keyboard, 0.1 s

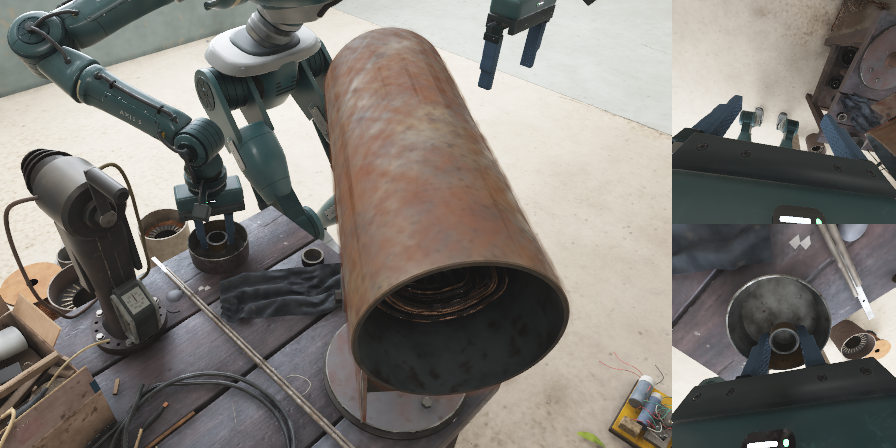R -209 646 698, 0 100 0, -95 0 -32, 38. L 277 344 775, 0 100 0, -73 0 -69, 110. Camera 668, 1 66 76, 100 -2 0

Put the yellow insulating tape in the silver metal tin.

R> x5
